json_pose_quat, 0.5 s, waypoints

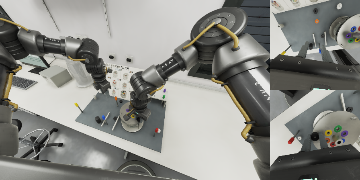R 384 10 171, 0 0 -100, 47 88 0, 26. L 499 240 241, 0 0 -100, -59 -81 0, 42. Base. Camera 131 9 683, 69 7 -72, 10 -99 0
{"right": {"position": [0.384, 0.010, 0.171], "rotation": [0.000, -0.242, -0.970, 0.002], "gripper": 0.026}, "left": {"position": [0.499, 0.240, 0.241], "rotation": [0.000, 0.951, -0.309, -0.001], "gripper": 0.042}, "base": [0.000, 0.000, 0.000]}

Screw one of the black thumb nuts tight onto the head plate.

{"right": {"position": [0.384, 0.010, 0.172], "rotation": [0.001, -0.709, -0.706, 0.001], "gripper": 0.000}, "left": {"rotation": [-0.001, 0.951, -0.309, -0.001]}}
